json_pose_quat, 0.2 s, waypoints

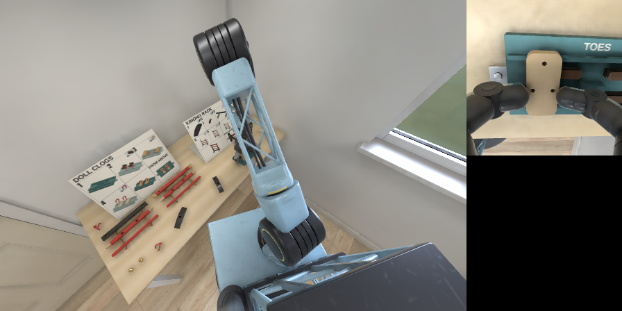R 597 -48 32, 4 -6 -100, 55 -83 7, 26, tips 0 -27 158, 30 111 167, 0 22 160, -30 111 167. Base. Camera 10 183 906, 56 -16 -81, -27 -96 0
{"arm": {"position": [0.597, -0.048, 0.032], "rotation": [0.035, 0.956, 0.290, 0.010], "gripper": 0.026, "thumb": [0.000, -0.027, 0.158], "index": [0.030, 0.111, 0.167], "middle": [0.000, 0.022, 0.160], "ring": [-0.030, 0.111, 0.167]}, "base": [0.000, 0.000, 0.000]}

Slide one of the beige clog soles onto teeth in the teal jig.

{"arm": {"position": [0.599, -0.052, 0.032], "gripper": 0.011, "thumb": [0.000, -0.025, 0.157], "middle": [0.000, 0.019, 0.159], "ring": [-0.030, 0.111, 0.168]}}
